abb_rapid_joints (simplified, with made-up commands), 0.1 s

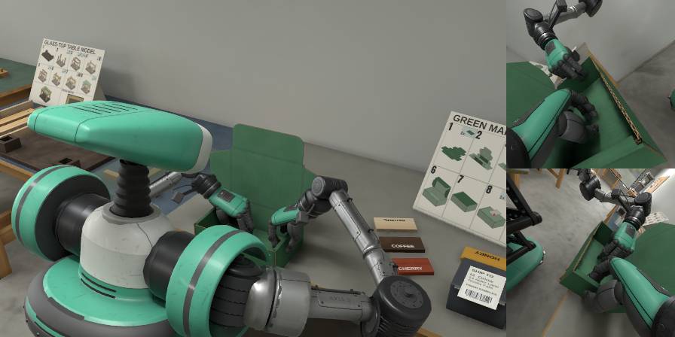R joints 77 53 -61 112 101 -74 -42, 454 -101 851, 1 -1 -100, -6 100 -1, 4, tips 15 38 123, 23 57 124, 6 58 124, -10 43 56, -22 42 51. L joints 44 36 -30 114 80 -76 -40, 467 49 821, 8 -20 -98, -7 98 -20, 10, tips 14 -35 125, 24 -60 125, 6 -60 125, -10 -40 66, -22 -39 60. Torso joints 154. Base. Camera -417 -610 1629, 72 50 -48, 56 -83 -2
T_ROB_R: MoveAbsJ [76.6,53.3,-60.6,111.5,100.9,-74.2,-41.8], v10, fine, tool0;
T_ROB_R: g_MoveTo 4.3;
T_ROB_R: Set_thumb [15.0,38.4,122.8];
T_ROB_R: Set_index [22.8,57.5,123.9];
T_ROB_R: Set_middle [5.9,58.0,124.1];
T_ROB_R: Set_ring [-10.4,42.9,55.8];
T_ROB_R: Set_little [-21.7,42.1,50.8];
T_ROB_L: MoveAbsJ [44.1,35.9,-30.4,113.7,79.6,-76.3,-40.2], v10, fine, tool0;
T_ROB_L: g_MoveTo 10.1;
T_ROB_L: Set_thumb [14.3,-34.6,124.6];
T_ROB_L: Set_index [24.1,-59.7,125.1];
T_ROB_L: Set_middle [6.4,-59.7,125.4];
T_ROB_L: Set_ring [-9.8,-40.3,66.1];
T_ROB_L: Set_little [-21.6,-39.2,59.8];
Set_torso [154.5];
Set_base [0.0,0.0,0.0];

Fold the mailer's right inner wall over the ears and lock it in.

T_ROB_R: MoveAbsJ [75.1,53.0,-61.2,110.5,100.4,-72.9,-43.3], v100, fine, tool0;
T_ROB_R: g_MoveTo 0.0;
T_ROB_R: Set_thumb [14.6,52.1,117.7];
T_ROB_R: Set_index [22.2,52.0,122.3];
T_ROB_R: Set_middle [6.6,55.4,123.1];
T_ROB_R: Set_ring [-10.8,43.3,56.1];
T_ROB_R: Set_little [-21.2,42.1,50.9];
T_ROB_L: MoveAbsJ [43.2,35.6,-30.9,112.4,79.5,-75.7,-41.4], v100, fine, tool0;
T_ROB_L: g_MoveTo 21.2;
T_ROB_L: Set_thumb [17.7,-23.7,127.0];
T_ROB_L: Set_index [24.2,-59.9,125.2];
T_ROB_L: Set_middle [6.4,-59.8,125.5];
T_ROB_L: Set_ring [-9.9,-40.9,65.9];
T_ROB_L: Set_little [-21.2,-38.5,59.2];
Set_torso [153.1];
Set_base [0.0,0.1,0.0];
